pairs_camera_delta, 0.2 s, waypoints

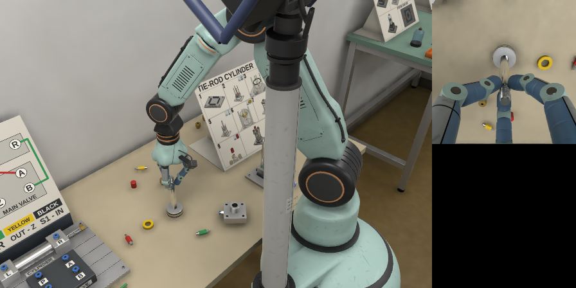R -123 106 1166, 0 79 61, -96 17 -21, 10, tips 0 -12 147, 12 8 147, -11 7 147. Base. Camera 916, 0 -79 -61

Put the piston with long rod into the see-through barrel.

position x=+0 y=-4 z=-3 grip=-10 thumb thumb_x=+0 thumb_y=+11 thumb_z=-6 index index_x=-16 index_y=-10 index_z=-9 middle middle_x=+14 middle_y=-8 middle_z=-8
